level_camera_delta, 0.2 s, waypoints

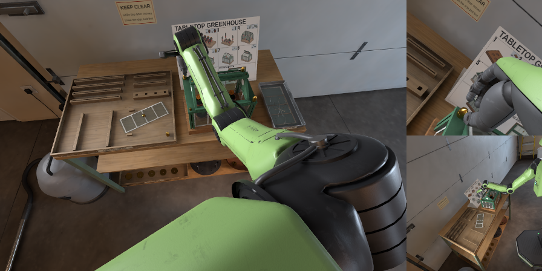R -79 539 611, 0 100 0, -19 0 98, 17, tips 15 31 124, 24 63 125, 6 61 125, -10 43 56. Base. Camera 756, 0 87 49, 100 0 0

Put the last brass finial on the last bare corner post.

R486489469500494500503t500499500i500501500m500503500r500499506 B500500500
